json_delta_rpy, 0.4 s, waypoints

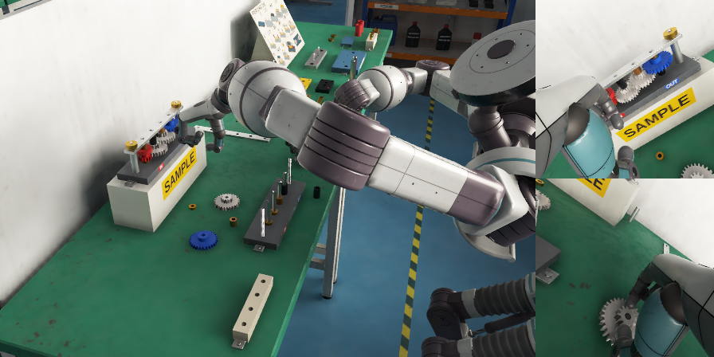R 664 -200 23, 6 0 -100, 100 6 6, 14, tips 25 33 134, 26 80 136, 9 54 86. L 847 164 205, 7 0 -100, -100 -5 -7, 16, tips 25 -32 134, 25 -84 135, 8 -55 93. Base. Camera 266 1194 877, 30 -78 -55, -93 -36 0

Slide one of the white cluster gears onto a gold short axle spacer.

{"right": {"position": {"x": -0.1, "y": -0.1, "z": 15.6}, "rotation": {"roll": -0.2, "pitch": 0.0, "yaw": 0.4}, "grip": 0.00, "thumb": {"thumb_x": 0.2, "thumb_y": 8.8, "thumb_z": -3.6}, "index": {"index_x": 1.2, "index_y": -10.2, "index_z": -3.9}, "middle": {"middle_x": 0.0, "middle_y": 0.2, "middle_z": -5.8}}, "left": {"position": {"x": -0.7, "y": 0.2, "z": -0.5}, "thumb": {"thumb_x": -0.1, "thumb_y": 0.3, "thumb_z": -0.3}, "index": {"index_x": 0.2, "index_y": -0.4, "index_z": 0.1}, "middle": {"middle_x": 0.0, "middle_y": -0.2, "middle_z": -0.3}}, "base": {"forward": 0.1, "left": 0.2, "turn_left": 0.0}}
